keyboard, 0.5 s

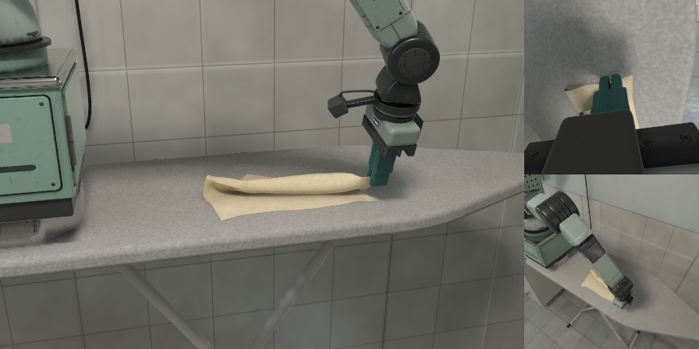R 188 331 868, -7 95 29, 23 30 -93, 2. Camera 1248, 0 35 94, 100 1 0

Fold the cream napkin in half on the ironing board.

> d3 f12 s6 x1
